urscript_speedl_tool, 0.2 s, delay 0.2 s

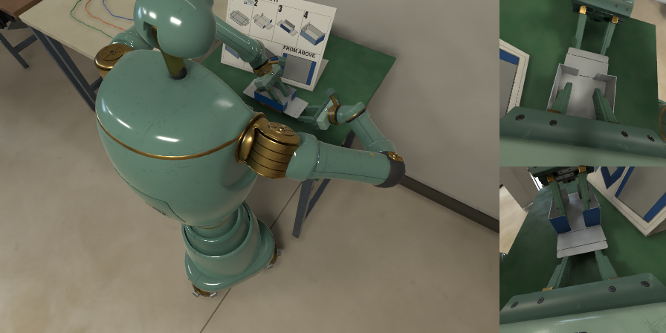R 151 921 754, -71 50 50, 57 -1 82, 45. L 71 896 811, 51 79 -35, -57 0 -82, 40. Base. Camera 942, -5 86 50, 100 6 0

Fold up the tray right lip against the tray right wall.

speedl(in_tool([0.003, 0.002, -0.002, 0.00, 0.00, 0.00]), a=5) # right
rq_move(151) # right
speedl(in_tool([0.000, 0.000, 0.000, 0.00, 0.00, 0.00]), a=5) # left
rq_move(162) # left
set_base([0.000, 0.000, 0.00])
